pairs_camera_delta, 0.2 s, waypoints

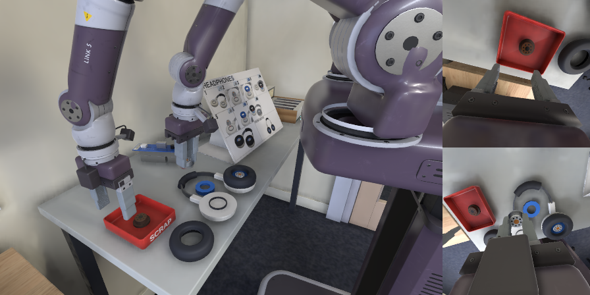R -90 29 596, -8 85 52, 62 -36 70, 27. L -227 127 494, 1 89 45, 91 17 -37, 68. Base. Camera 412, -1 -89 -45

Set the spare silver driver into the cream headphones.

R: position x=-1 y=+0 z=+0 rotation rx=-0.1 ry=+0.0 rz=+0.0 grip=-26 | L: position x=+0 y=+0 z=+0 rotation rx=-0.1 ry=+0.0 rz=+0.0 | base forward=-49 left=+11 turn_left=+0.1
